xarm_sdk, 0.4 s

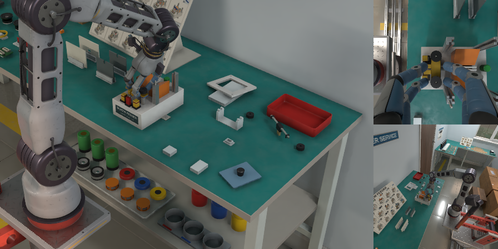R 693 20 120, 0 37 -93, 100 1 0, 29, tips 18 -23 147, 18 23 146, -18 23 147, -18 -23 147. Base. Camera -389 -1053 1100, 62 51 -59, 64 -76 2
arm.set_servo_cartesian([693.4, 19.7, 119.8, 179.9, -22.0, 90.7])
arm.set_gripper_position(197)
arm.move_thumb(18.4, -22.7, 146.6)
arm.move_index(18.4, 22.6, 146.5)
arm.move_middle(-18.4, 23.2, 146.5)
arm.move_ring(-18.4, -23.5, 146.5)
base.move(0.0, 0.0, 0.0)

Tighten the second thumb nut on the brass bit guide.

arm.set_servo_cartesian([691.4, 19.3, 120.5, 179.9, -22.0, 98.3])
arm.set_gripper_position(200)
arm.move_thumb(18.4, -22.8, 146.5)
arm.move_index(18.4, 22.9, 147.0)
arm.move_middle(-18.4, 22.7, 146.5)
arm.move_ring(-18.4, -23.3, 146.5)
base.move(0.0, -0.1, 0.0)
